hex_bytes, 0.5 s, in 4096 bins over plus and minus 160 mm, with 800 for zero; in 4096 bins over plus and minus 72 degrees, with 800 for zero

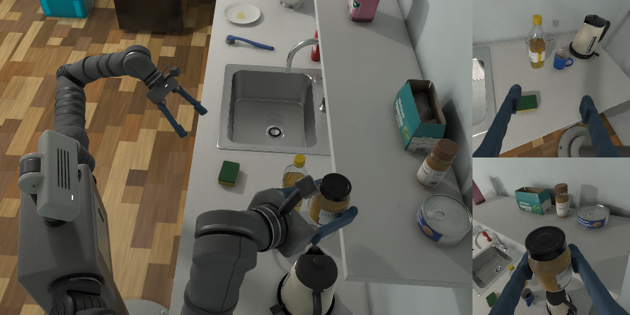R 183 617 407, 73 42 54, 60 0 -80, 55. L -110 1010 962, 66 64 -38, -50 0 -87, 100. Camera 1338, 2 78 63, 100 -3 0

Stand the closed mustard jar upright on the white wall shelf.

83680D8A2800800800A2E80080080080080080030A
